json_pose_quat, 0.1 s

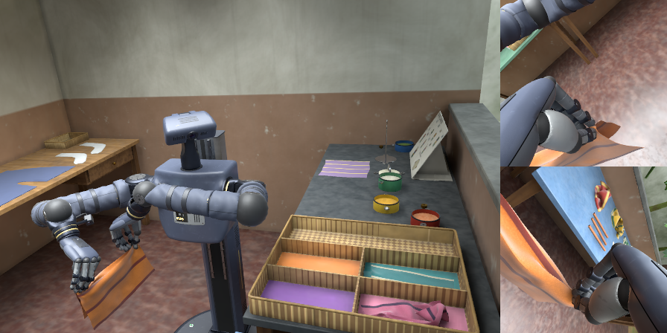R 574 -94 991, 42 -2 -91, 7 100 1, 0, tips 15 35 123, 21 42 123, 5 45 125, -12 47 121, -28 49 109. L 357 -86 994, -1 -2 -100, 9 100 -2, 0, tips 15 -33 125, 21 -47 125, 3 -47 126, -13 -47 122, -27 -49 109. Base. Camera 1279 658 1630, -89 -31 -34, -30 95 -8
{"right": {"position": [0.574, -0.094, 0.991], "rotation": [0.214, 0.037, 0.976, -0.002], "gripper": 0.000, "thumb": [0.015, 0.035, 0.123], "index": [0.021, 0.042, 0.123], "middle": [0.005, 0.045, 0.125], "ring": [-0.012, 0.047, 0.121], "little": [-0.028, 0.049, 0.109]}, "left": {"position": [0.357, -0.086, 0.994], "rotation": [0.003, -0.043, -0.999, 0.010], "gripper": 0.000, "thumb": [0.015, -0.033, 0.125], "index": [0.021, -0.047, 0.125], "middle": [0.003, -0.047, 0.126], "ring": [-0.013, -0.047, 0.122], "little": [-0.027, -0.049, 0.109]}, "base": [0.000, 0.000, 0.000]}

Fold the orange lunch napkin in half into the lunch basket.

{"right": {"position": [0.573, -0.094, 0.993], "rotation": [0.216, 0.037, 0.976, -0.002], "thumb": [0.016, 0.043, 0.120], "index": [0.020, 0.039, 0.121], "middle": [0.005, 0.043, 0.123]}, "left": {"position": [0.355, -0.087, 0.995], "rotation": [0.002, -0.043, -0.999, 0.010], "thumb": [0.017, -0.052, 0.119], "index": [0.020, -0.040, 0.121], "middle": [0.004, -0.042, 0.123], "ring": [-0.013, -0.048, 0.122], "little": [-0.028, -0.050, 0.109]}, "base": [0.017, 0.000, 0.002]}
